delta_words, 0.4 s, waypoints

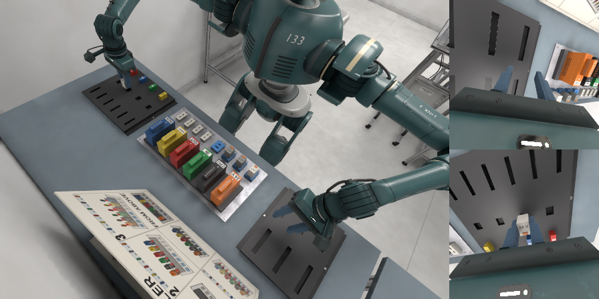R -298 628 676, 0 100 0, -74 0 67, 21. L 231 605 170, -42 91 3, -70 -34 63, 46. Base. Camera 668, 10 84 54, 99 -11 0

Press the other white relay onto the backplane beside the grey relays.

R right 27 up 48 near 18 tipaway 0 close 21 L right 0 tipright 1 B500500500
